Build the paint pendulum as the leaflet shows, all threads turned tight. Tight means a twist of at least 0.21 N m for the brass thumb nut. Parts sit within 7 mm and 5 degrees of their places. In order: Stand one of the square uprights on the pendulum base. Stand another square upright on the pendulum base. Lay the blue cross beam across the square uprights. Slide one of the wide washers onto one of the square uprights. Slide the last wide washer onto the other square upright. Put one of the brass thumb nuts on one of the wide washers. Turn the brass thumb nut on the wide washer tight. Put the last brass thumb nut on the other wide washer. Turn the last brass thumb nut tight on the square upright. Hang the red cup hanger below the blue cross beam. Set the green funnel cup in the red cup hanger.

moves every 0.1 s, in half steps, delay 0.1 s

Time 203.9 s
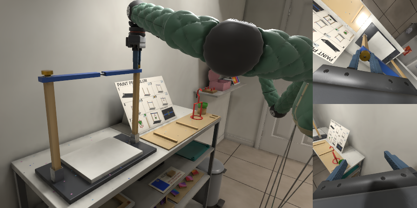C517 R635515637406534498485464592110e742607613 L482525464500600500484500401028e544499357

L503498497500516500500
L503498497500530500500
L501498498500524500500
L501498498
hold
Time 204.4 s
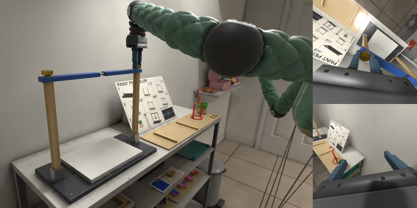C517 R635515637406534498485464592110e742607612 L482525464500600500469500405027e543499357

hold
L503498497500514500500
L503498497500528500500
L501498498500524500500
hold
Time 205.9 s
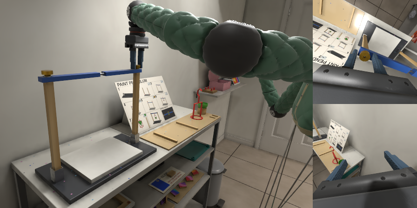C517 R635515637406534498485464592110e742607612 L482526464500600500456500410044e543500357

L504468499
L507448506503496505500e495476517
L514436517505490510500
L535456537509484513500
L551488559511480518503
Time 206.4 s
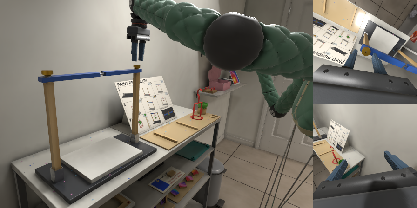C517 R635515636406534498485464592110e742607612 L483516466497600502459500409044e544495358

L559506570513478519500
L560510572513478519500
L562512573516478517500
L565512576518478516500e488506528
L567512576519478512500e485506535
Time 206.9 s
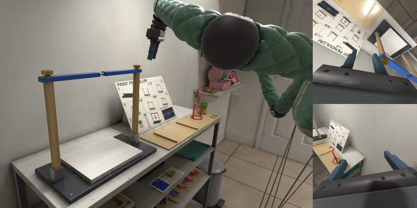C517 R635515637406534498485464592110e742606612 L500517487477597512479507402047e542496362

L571510577519478508500e483508545
L572514580519476506503e481508557
L570512579520476504500
L570512579519478499500
L573514578518480495500
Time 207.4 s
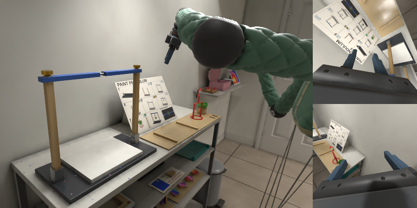C517 R635516637406534498485464592110e742607613 L516521506468592521498521402048e538497371

L573520576513478491500
L576524575510478488500
L574528574506478485500
L573532572503476484500e486512596
L571534569499476483500e489512599
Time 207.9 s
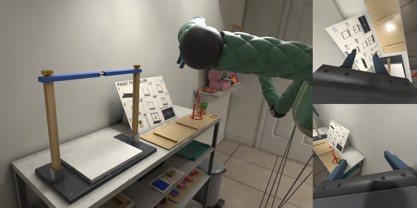C517 R635515637406534498485464592110e742607613 L536527528471592524520531407050e534500392

L572536567497478480500e493518600
L569540562494478479500
L567538562491476481500
L568538560491476481500
L568540560489478480500
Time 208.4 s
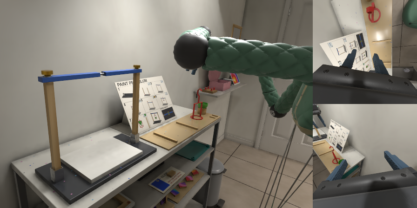C517 R635515637406534498485464592110e742606612 L557539549484598513548519414050e533504424

L563542556489478482500
L563546556489478482503
L551550544491482487500
L538550532493488489500
L521538514
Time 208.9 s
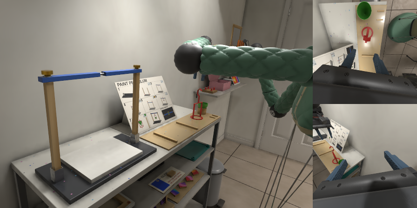C517 R635516637406534498485464592110e742606612 L571551563497600502564504423053e535511442

L512530503499498498500
L502514499
L501506498
L501500498
hold
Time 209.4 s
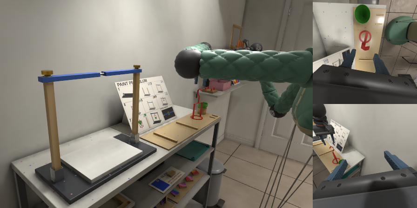C517 R635515637406534498485464592110e742606612 L574558565500600500566500425053e536515445

hold
hold
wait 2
L499496496
hold
hold
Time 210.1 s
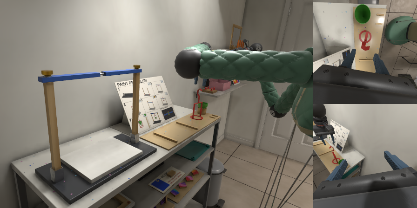C517 R635515637406534498485464592110e742606612 L574558565500600500566500425053e536515445

L501498496
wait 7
L504504499500498500500
L508516500
L508530502500498500500
L508540502500496500500
L506536500
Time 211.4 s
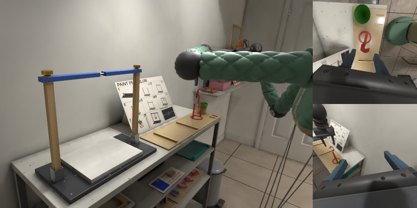C517 R635515637406534498485464592110e742606612 L575562566500600500567500426053e537517446

L502524499
L501512498
L501504496
hold
hold
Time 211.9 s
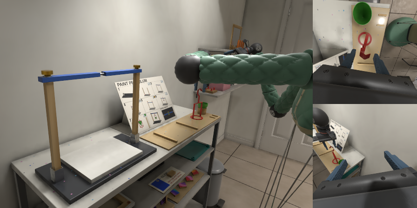C517 R635515637406534498485464592110e742606612 L575569566500600500568500427053e537521446

L501496498502500501471
hold
L501498496500500500500
hold
hold
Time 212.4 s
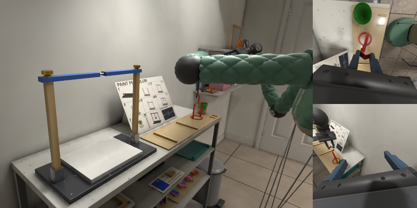C517 R635515637406534498485464592110e742606612 L575569566500600500568500427028e537521446

hold
L501498496500500500493
L501498496500500500504
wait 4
L502484499
L499466496
L486440485
L469422472500498500500
L447428453
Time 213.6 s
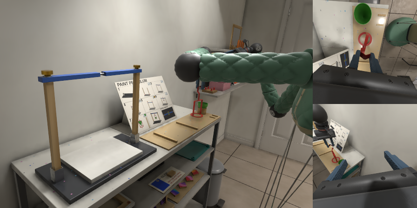C517 R635516637406534498485464592110e742606612 L573560565500600500568500427028e536515443

L430450440500496500500
L420464432
L421468435500496500500
L419468434500496500500
L421468435500496500500
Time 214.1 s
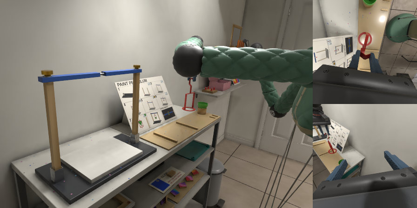C517 R635515636406534498485464592110e742606612 L553548549500600500571500429028e532510423

L420466432500496500500
L420466432500496500500
L421468435500496500500
L421470435499496502500
L419468434499496502500e502486451
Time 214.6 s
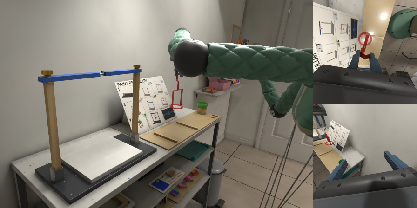C517 R635515637406534498485464592110e742606612 L533541534500600500573500431028e532508409

L421468435500496500500e504484457
Re496500505 L422468433500496500500
L420468432500496500500
L419464434499496502500
L422472433499494502500
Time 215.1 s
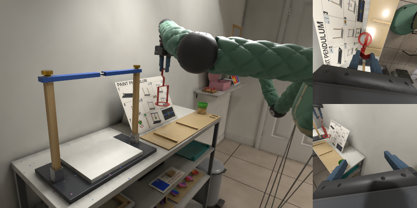C517 R635515637406534498485464592110e742606613 L511533516500600500575500434028e533502393

L419466434
L419468434500496500500
L420470432500496500500
L421472429500496500500
L426478426
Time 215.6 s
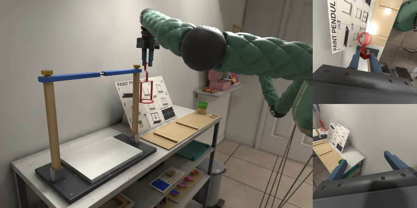C517 R635515637406534498485464592110e742607612 L489525499500600500578500437028e535500384

L427482422499498502500
L433486424
L435490422500498500500
L438496419
L442502420
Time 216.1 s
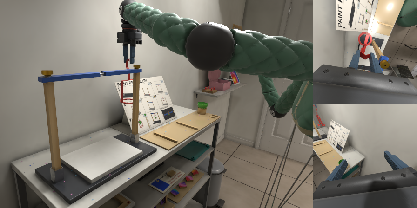C517 R635515637406534498485464592110e742607612 L468522477501600500579500439028e537499374

L443504418
L445502419
L447502420
L447502420
L445504417
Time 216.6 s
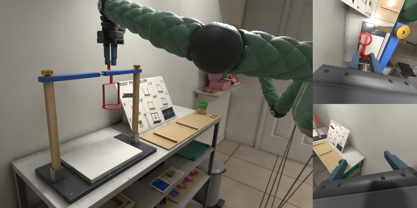C517 R635515636406534498485464592110e742607612 L454523458501600500579500439028e539499369

L454504417
L478502418
L502500423
L524498440
L534496456e517504463
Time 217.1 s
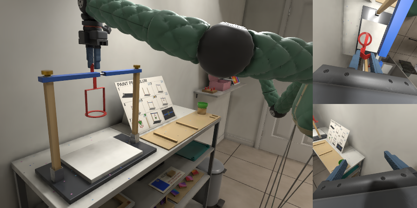C517 R635515636406534498485464592110e742607612 L445525436500600500579500439028e542500360

L533496472e514500473
L529496479
L522498488
L517498491
hold
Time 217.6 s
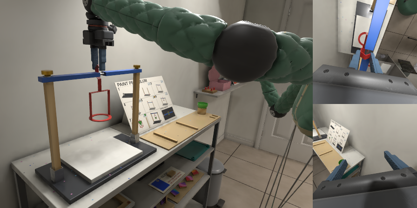C517 R635515636406534498485464592110e742607613 L452525428500600500579500439028e547501349

L506496495
hold
hold
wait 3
L506496502
hold
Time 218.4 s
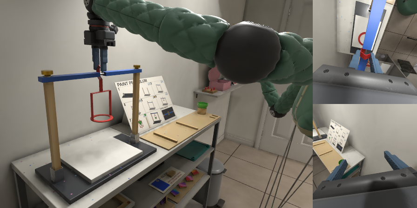C517 R635515636406534498485464592110e742607613 L453525427500600500579500439028e548501348

L504496501
hold
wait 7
L505496497
L506498495
L504500495
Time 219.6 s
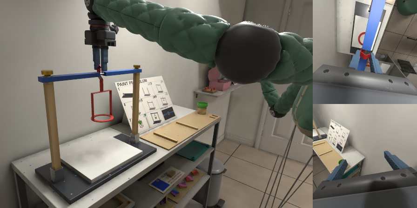C517 R635515636406534498485464592110e742607613 L454525428500600500579500439028e548501348

L502504499
L502508501
L504508501
L504508499
L502506499
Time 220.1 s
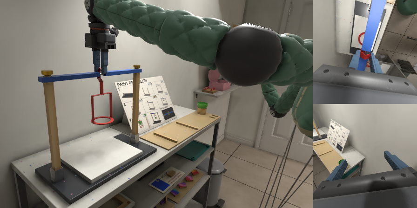C517 R635515636406534498485464592110e742607613 L454527427500600500579500439028e548502347

L502508499
L502508499
L502508499
L502508501
L504508501
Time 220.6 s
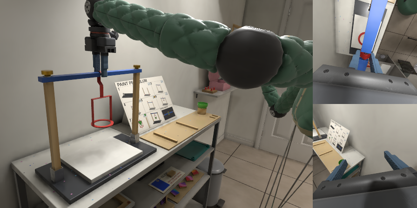C517 R635515636406534498485464592110e742607613 L454530427500600500579500439028e548503347

L504508501
L502496499
hold
hold
hold
